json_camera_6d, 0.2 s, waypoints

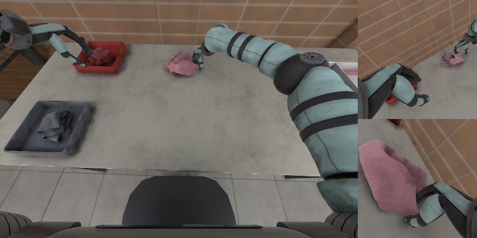R 99 -282 635, 4 49 87, -37 -80 47, 44, tips 13 11 105, 18 67 105, 3 68 106. L -273 -181 352, 34 36 87, 0 92 -39, 35, tips 12 -15 104, 18 -63 105, 3 -64 105. Base. Head 0 49. Camera 450, 0 -46 -89
{"right": {"position": [0.099, -0.282, 0.635], "rotation": [-0.929, 0.341, -0.145, -0.368, -0.803, 0.469], "gripper": 0.044, "thumb": [0.013, 0.011, 0.105], "index": [0.018, 0.067, 0.105], "middle": [0.003, 0.068, 0.106]}, "left": {"position": [-0.273, -0.181, 0.352], "rotation": [0.940, -0.134, -0.314, 0.003, 0.923, -0.386], "gripper": 0.035, "thumb": [0.012, -0.015, 0.104], "index": [0.018, -0.063, 0.105], "middle": [0.003, -0.064, 0.105]}, "base": [0.000, 0.000, 0.000], "head": [0.000, 0.849]}

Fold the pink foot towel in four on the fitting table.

{"right": {"position": [0.100, -0.280, 0.632], "rotation": [-0.950, 0.278, -0.141, -0.312, -0.819, 0.482], "gripper": 0.044, "thumb": [0.013, 0.011, 0.105], "index": [0.018, 0.067, 0.106], "middle": [0.003, 0.068, 0.106]}, "left": {"position": [-0.273, -0.181, 0.351], "rotation": [0.940, -0.134, -0.314, 0.003, 0.923, -0.385], "gripper": 0.035, "thumb": [0.012, -0.015, 0.104], "index": [0.018, -0.063, 0.105], "middle": [0.003, -0.064, 0.105]}, "base": [0.000, 0.000, 0.000], "head": [0.000, 0.849]}
